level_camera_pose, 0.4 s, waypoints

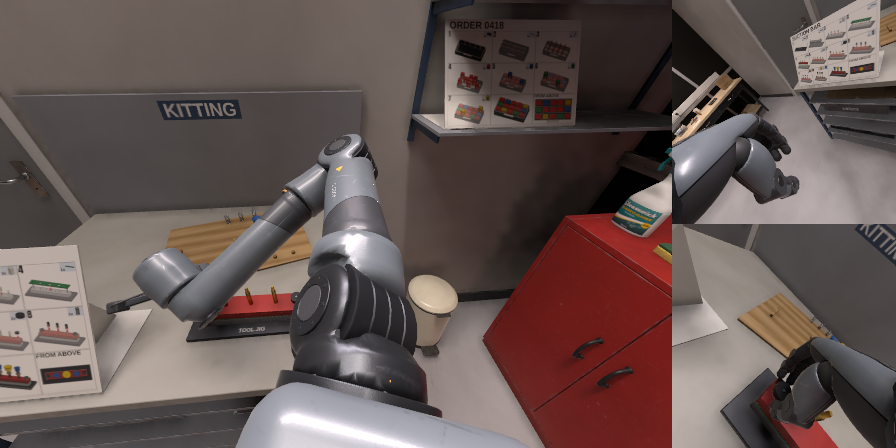R -320 489 352, 0 100 0, -36 0 93, 33, tips 16 22 123, 26 71 125, 6 71 125, -13 40 66. L -456 287 -293, 0 100 0, 87 0 -49, 32, tips 17 -22 124, 26 -71 124, 6 -71 124, -13 -40 67. Base. Head -77 36. Camera 1415, 0 59 80, 100 0 0
R420622338500600500464500593033t500500500i500500500m500500500r500500500 L386572177500600500587500451032t500500500i500500500m500500500r500500500 B500500500 E500500

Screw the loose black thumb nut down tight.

R420622337500600500408500540033 Lr500500499
